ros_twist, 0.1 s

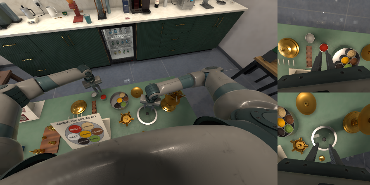R 357 -142 169, 0 0 -100, -41 -91 0, 44. L 610 246 146, 0 0 -100, 27 -96 0, 16. Base. Head -12 60. Camera 121 -14 865, 49 -11 -87, -21 -98 0

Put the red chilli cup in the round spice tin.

right_twist: {linear: {x: 0.000, y: 0.000, z: 0.000}, angular: {x: 0.00, y: 0.00, z: 0.00}}
right_gripper: {position: 0.044}
left_twist: {linear: {x: -0.003, y: -0.008, z: -0.127}, angular: {x: 0.00, y: 0.00, z: 0.00}}
left_gripper: {position: 0.016}
cmd_vel: {linear: {x: 0.000, y: 0.000}, angular: {z: 0.00}}
head: {pan: 0.00, tilt: 0.00}
